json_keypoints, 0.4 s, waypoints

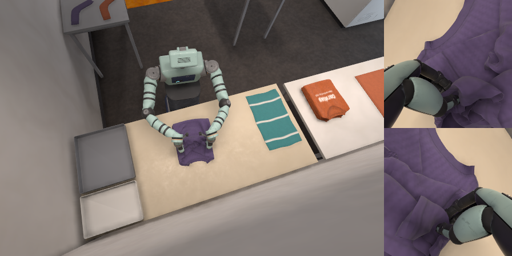R 654 -106 42, -40 -5 -91, 91 12 -41, 0, tips 15 36 103, 18 49 106, 2 48 105. L 661 104 44, -41 4 -91, -91 8 41, 0, tips 15 -37 103, 19 -50 105, 4 -48 105. Base. Camera 1003 -116 1430, -33 8 -94, 17 98 3
{"right": {"points": [702.0, -100.1, 151.4, 644.5, -107.5, 45.8, 662.6, -105.1, 37.7], "thumb": [14.6, 36.5, 103.0], "index": [18.4, 49.4, 105.7], "middle": [2.1, 48.2, 105.2]}, "left": {"points": [709.6, 99.8, 153.6, 651.8, 105.0, 48.1, 670.0, 103.4, 39.9], "thumb": [15.4, -36.6, 102.5], "index": [18.6, -50.1, 105.5], "middle": [4.3, -47.6, 104.6]}, "base": [0.0, 0.0, 0.000]}

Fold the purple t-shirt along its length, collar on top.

{"right": {"points": [690.4, -101.3, 152.3, 639.3, -108.0, 43.4, 658.2, -105.5, 36.3], "thumb": [17.6, 65.4, 85.7], "index": [16.1, 25.2, 93.4], "middle": [3.8, 36.3, 98.9]}, "left": {"points": [697.7, 99.0, 154.1, 647.2, 104.2, 44.9, 665.9, 102.6, 38.0], "thumb": [17.2, -64.8, 85.4], "index": [15.9, -27.2, 94.2], "middle": [3.8, -37.9, 99.4]}, "base": [0.1, 0.0, 0.000]}
